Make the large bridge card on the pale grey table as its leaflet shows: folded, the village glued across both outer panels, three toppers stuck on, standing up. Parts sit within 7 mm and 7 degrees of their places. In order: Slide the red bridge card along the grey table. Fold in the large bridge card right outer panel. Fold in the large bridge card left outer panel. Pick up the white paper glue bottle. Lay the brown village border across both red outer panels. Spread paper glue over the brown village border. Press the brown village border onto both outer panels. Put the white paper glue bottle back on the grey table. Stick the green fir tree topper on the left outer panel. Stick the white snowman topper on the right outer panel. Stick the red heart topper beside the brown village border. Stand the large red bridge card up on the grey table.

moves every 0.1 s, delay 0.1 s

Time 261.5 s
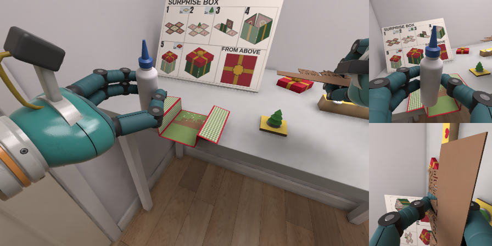C537 R569525319538536585492593464000t500495645i512504646m488504646e605531230 L485526305549508587584521450025t500522645i512480647m488479646e395535213 E500538

hold
R500499500
hold
hold
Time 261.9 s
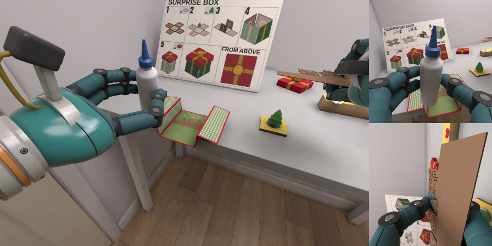C537 R570525319538536585492593465000t500495645i512504646m488504646e603533228 L485526305549508587584521450025t500522645i512480647m488479646e395535213 E500538

L501500502501500502500
L502500504503500505500
L504500505505500508500
L505500507506501510500
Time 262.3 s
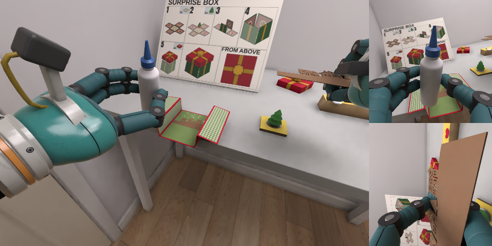C537 R570525319538536585492593465000t500495645i512504646m488504646e603533228 L486526306549508587583527451025t500522645i512480647m488479646e396535216 E500538

L506500508507501513500
L507500509508500515500
L507500509508500515500e501495522
L507501509509501515500
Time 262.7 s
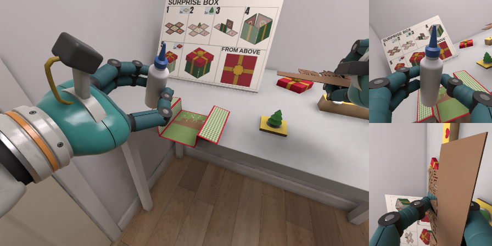C537 R569525319538536585492593465000t500495645i512504646m488504646e603533228 L489526309548508587575548454025t500522645i512480647m488479646e396534224 E500538

L506501508509501516500
L506500507508501516500
L506500507508501515500
L506501507509501515500
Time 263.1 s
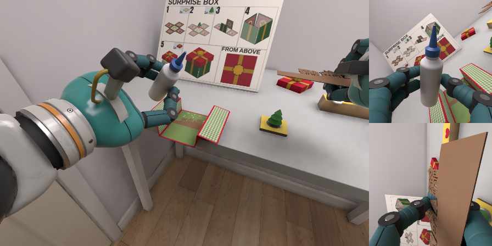C537 R569525319538536585492593465000t500495645i512504646m488504646e603533228 L491526313547508588561569461025t500522645i512480647m488479646e397531231 E500538

L505500506509501515500e501493516
L505500505508501515500
L505501505508500515500i500506498m500503500
L504502505508500516500
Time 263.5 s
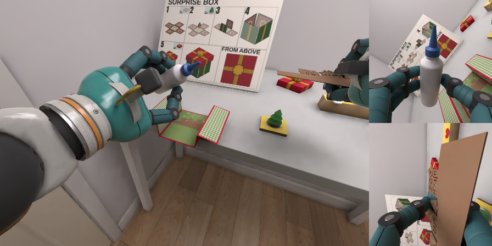C537 R569525319538536585492593465000t500495645i512504646m488504646e603533228 L494526315547507588542586471025t500522645i512480647m488479646e397529237 E500538

L504502504508500515500e502493515
L504502504508500515500
L504503504508500516500
L504504504508500516500
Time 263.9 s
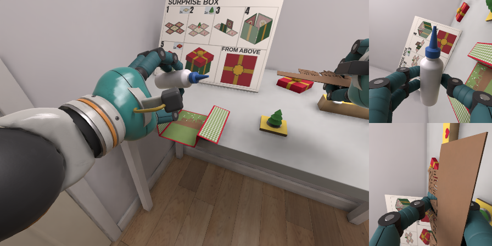C537 R569525319538536585492593465000t500495645i512504646m488504646e603533228 L495527317545507589521596482025t500522645i512481647m488479647e398526243 E500538

L504504504508500515500
L504504503508500515500
L504503502508500516500e504495511
L504503501508500516500
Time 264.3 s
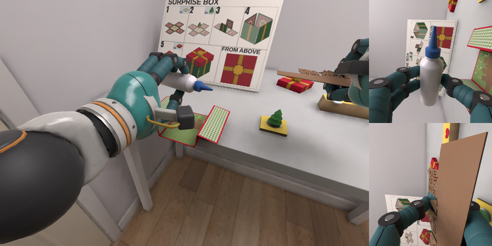C537 R569525319538536585492593465000t500495645i512504646m488504646e603533228 L497529319543506590498600494025t500522645i512481647m488479647e400524247 E500538

L504503501508500515500
L504502500508500515500e503494510
L504501499508500516500
L503501499508501516500
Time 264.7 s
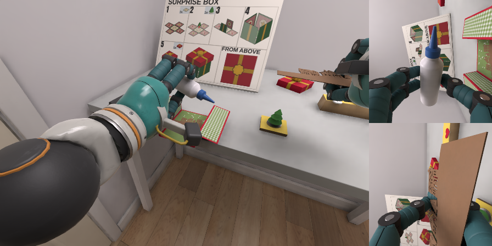C537 R569525319538536585492593465000t500495645i512504646m488504646e603533228 L499530319542505591477597505025t500522645i512481647m488479647e401523250 E500538

L504502498507501516500
L504501498507501515500
L505500498508501515500e504494510
L505500498508501516500
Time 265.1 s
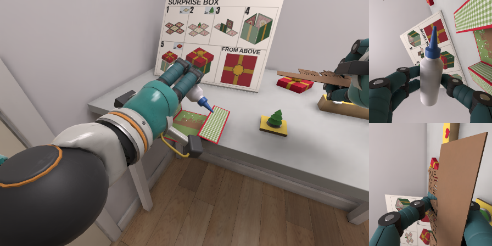C537 R570525319538536585492593465000t500495645i512504646m488504646e603533228 L500531318542505591453587517025t500522645i512481647m488479647e403520255 E500538

L506501498508501516500
L506501498507500516500
L506501498507500516500
L506501497508501516500e506494510
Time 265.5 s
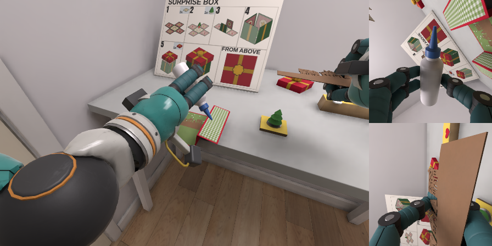C537 R569525319538536585492593465000t500495645i512504646m488504646e603533228 L502531318542504591436572526025t500522645i512481647m488479647e404519258 E500538

L506502497508501515500
L507502497507501515500
L508504496507501516500
L508506497507500516500i500505499m500504499
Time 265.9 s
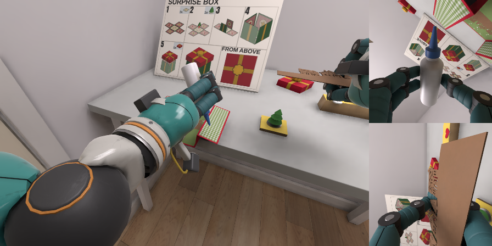C537 R569525319538536585492593465000t500495645i512504646m488504646e603533228 L506532316542504591420549535025t500522645i512481647m488479647e408517262 E500538

L508507497506500514500e510498508
L507506497506501512500
L506505497504501509500
L504504498503500506500
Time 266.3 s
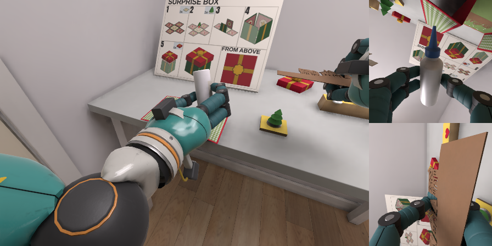C537 R569525319538536585492593465000t500495645i512504646m488504646e603533228 L509534315542503591413528539025t500522645i512480647m488479647e412516265 E500538

hold
L501500500500500501500
L500500500
hold
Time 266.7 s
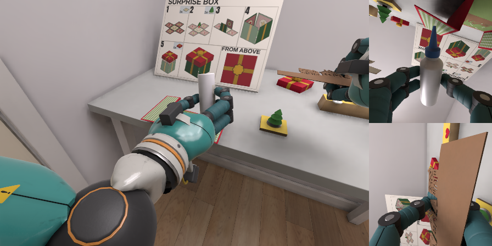C537 R569525319538536585492593465000t500495645i512504646m488504646e603533228 L510535314542504591411524540025t500522645i512480647m488479647e413516265 E500538

hold
Le497511488
Le495523474
L500500499e496529467
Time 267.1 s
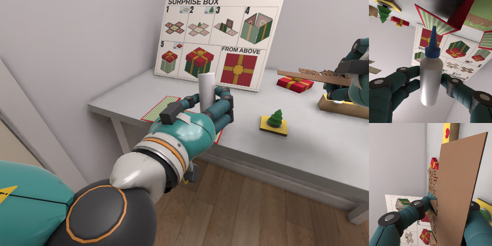C537 R570525319538536585492593465000t500495645i512504646m488504646e603533228 L510535314542504591411524539025t500522645i512480647m488479647e412521259 E500538

Le499529466
Le502528465
Le505526464
Le508524463
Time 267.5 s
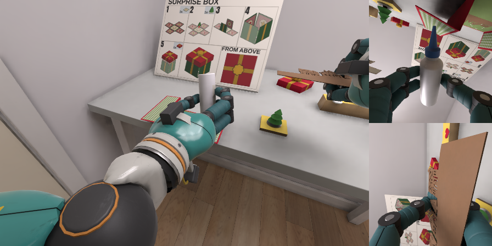C537 R569525319538536585492593465000t500495645i512504646m488504646e603533228 L510535314542504591411524539025t500522645i512480647m488479647e412530249 E500538

Le511522463
Le514520463
Le517519463
Le513513474
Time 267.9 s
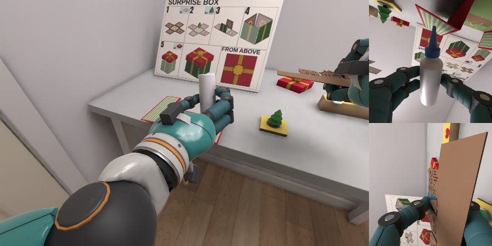C537 R570525319538536585492593465000t500495645i512504646m488504646e603533228 L510535314542504591411524540025t500521645i512480647m488479647e419542229 E500538

hold
hold
hold
hold
L499500501500501499500
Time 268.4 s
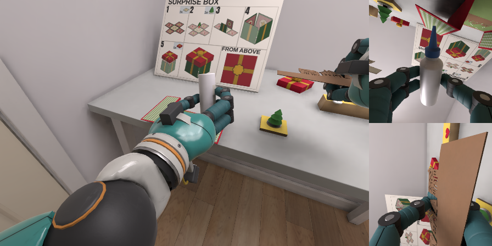C537 R569525319538536585492593465000t500495645i512504646m488504646e603533228 L510535314542504591411524540025t500521645i512480647m488479647e420543226 E500538

L498501501499502498500
L498501502499504496500
L497500502498505495500
L496502502497506494500
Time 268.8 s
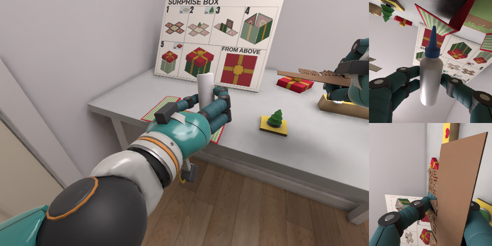C537 R569525319538536585492593465000t500495645i512504646m488504646e603533228 L509535315546503588415530544025t500521645i512480647m488479647e417542227 E500538

L497502502497507493500
L497503503497507492500
L497502503496507493500
L498502503496507493500
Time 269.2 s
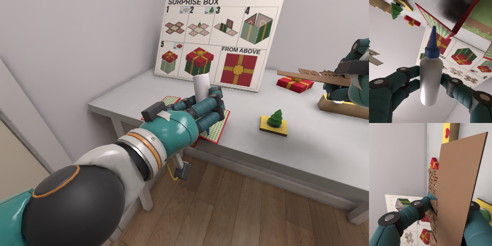C537 R570525319538536585492593465000t500495645i512504646m488504646e603533228 L508537316556502583424541550025t500521645i512480647m488479647e412541227 E500538

L497502504496507493500
L498503503496506494500
L498502503497505495500
L499502502498504496500
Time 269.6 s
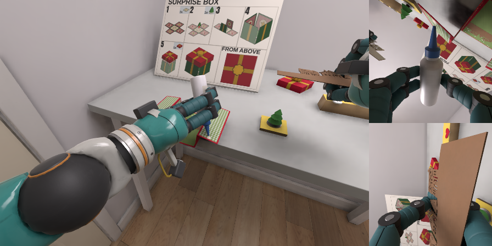C537 R569525319538536585492593465000t500495645i512504646m488504646e603533228 L507537317563501578433550554025t500521645i512480647m488479647e410539228 E500538

L499502501499503497500
L500501501
hold
hold
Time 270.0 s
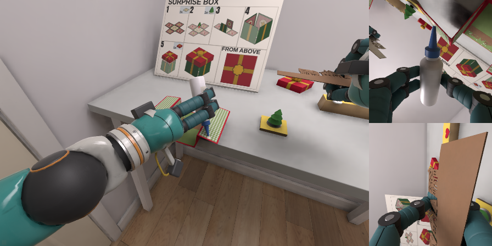C537 R570525319538536585492593465000t500495645i512504646m488504646e603533228 L507538318565500576435553555025t500521645i512480647m488479647e410539228 E500538

hold
L501500501m500505498
L501500503
L501500504
L502500505
L502500505
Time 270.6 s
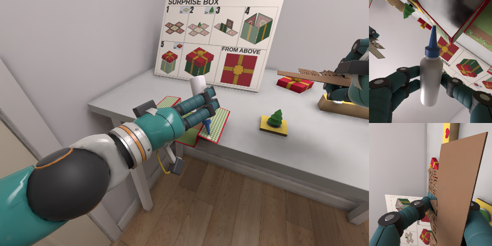C537 R569525319538536585492593465000t500495645i512504646m488504646e603533228 L508538319565500576435553555025t500522645i512480647m488479647e411539229 E500538

L502500505
L502500505
L502499505
L501500505
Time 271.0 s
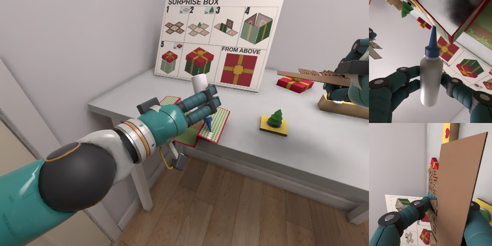C537 R569525319538536585492593465000t500495645i512504646m488504646e603533228 L509538321565500576435552555025t500522645i512480647m488479646e412539231 E500538

L501500504
L501500503
L501500502
L501500501
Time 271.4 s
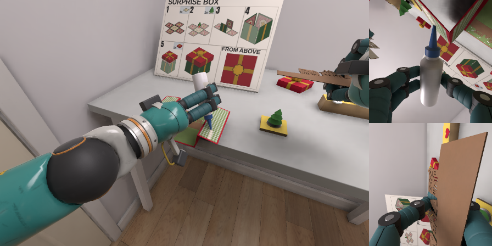C537 R569525319538536585492593465000t500495645i512504646m488504646e603533228 L509538323565500576435553555025t500522645i512480647m488479646e412539232 E500538

L500499501499500499500
L498498501496498496500
L496497502494497493500
L495496503492498490500
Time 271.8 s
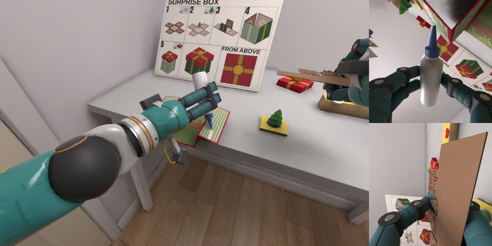C537 R569525319538536585492593465000t500495645i512504646m488504646e603533228 L508538323564500577437557552025t500522645i512480647m488479646e413539231 E500538

L494495504490499487500
L494496505489499487500
L494497505489500487500
L495497504489500487500
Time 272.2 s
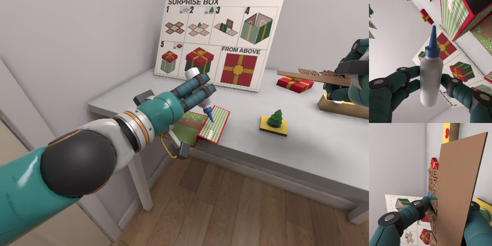C537 R569525319538536585492593465000t500495645i512504646m488504646e603533228 L506536325562500578448575541025t500522645i512480647m488479646e413539231 E500538

L495497503489500486500
L496498503489500486500
L496500503489500487500
L497501503490500487500
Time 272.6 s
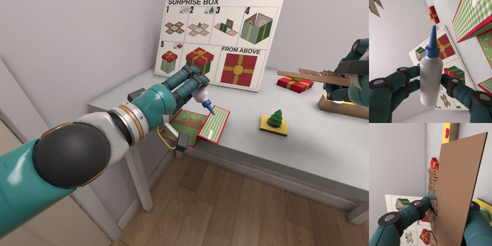C537 R569525319538536585492593465000t500495645i512504646m488504646e603533228 L504535327563500578465590527025t500522645i512480647m488479646e413540230 E500538

L497502502490500487500
L498502501491500488500
L499502501492500490500
L500502501495500494500
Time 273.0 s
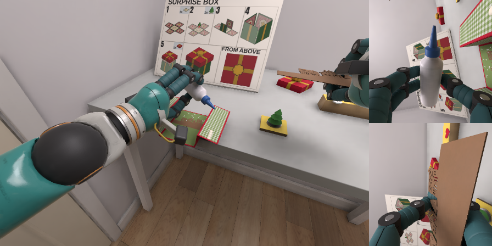C537 R569525319538536585492593465000t500495645i512504646m488504646e603533228 L503535327563500578483598514025t500522645i512480647m488479646e414541229 E500538

hold
hold
L495500500500498500500
L490500501500497500500
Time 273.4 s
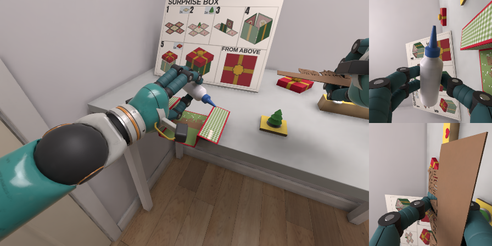C537 R569525319538536585492593465000t500495645i512504646m488504646e603533228 L503536328563500578486598511025t500522645i512480647m488479646e414541228 E500538

L484499502500496500500
L478498503500495501500
L473499504500493501500
L470499504501492500500
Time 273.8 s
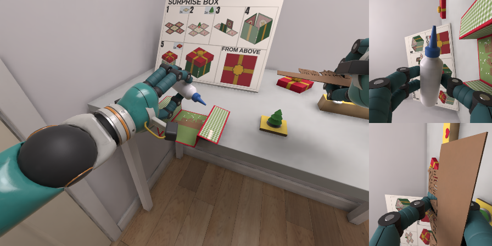C537 R569525319538536585492593465000t500495645i512504646m488504646e603533228 L495536329557501582485598509025t500522646i512480647m488479646e412542224 E500538

L468499504501492501500
L467500504502492504500
L465499504504491507500
L463499504505491509500
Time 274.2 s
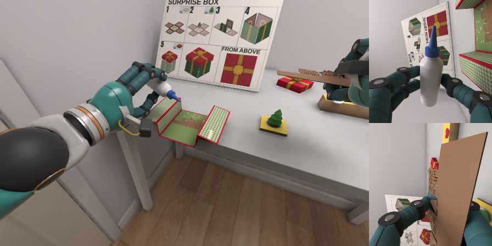C537 R569525319538536585492593465000t500495645i512504646m488504646e603533228 L480535331547501588480597510025t500522646i512480647m488479646e410542217 E500538

L470500503505492511500
L479500502505492511500
L490500501506495513500e501501496
L498499500506498514500
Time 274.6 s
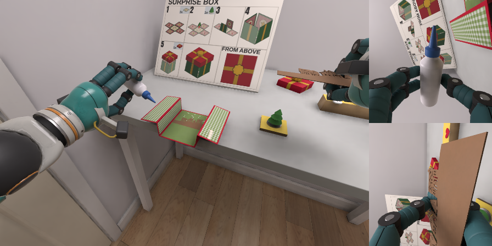C537 R570525319538536585492593465000t500495645i512504646m488504646e603533228 L469535332536500593463592514025t500522646i512480647m488479646e409542213 E500538

L502499499506499514500
L504499499505500512500
L505500498503500510500
L504499499502500507500
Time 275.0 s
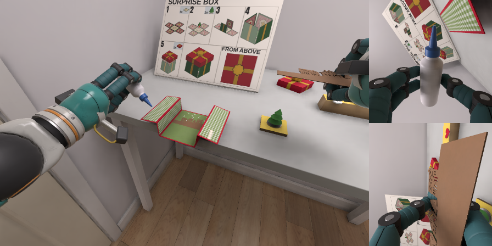C537 R570525319538536585492593465000t500495645i512504646m488504646e603533228 L469535331535500594446581521025t500522646i512480647m488479646e408542214 E500538

L503500499
hold
hold
hold
